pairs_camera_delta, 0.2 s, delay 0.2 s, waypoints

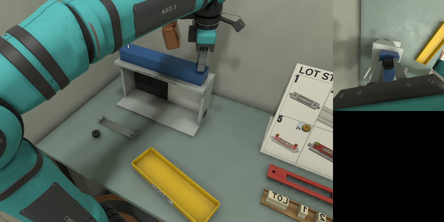R 105 -143 693, -1 71 70, -7 70 -71, 27. Camera 627, 2 -72 -69

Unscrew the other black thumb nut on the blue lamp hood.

position x=-1 y=+0 z=-1 rotation rx=+0.4 ry=-18.0 rz=-17.3 grip=-8
